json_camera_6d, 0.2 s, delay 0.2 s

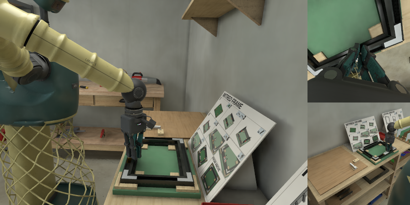R -74 184 734, -3 97 25, -69 16 -70, 8. Camera 1294, 3 -97 -25
{"arm": {"position": [-0.074, 0.184, 0.734], "rotation": [0.722, 0.190, -0.666, -0.692, 0.160, -0.704], "gripper": 0.008}}

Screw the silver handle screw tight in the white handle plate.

{"arm": {"position": [-0.084, 0.185, 0.728], "rotation": [0.178, 0.253, -0.951, -0.984, 0.019, -0.179], "gripper": 0.006}}
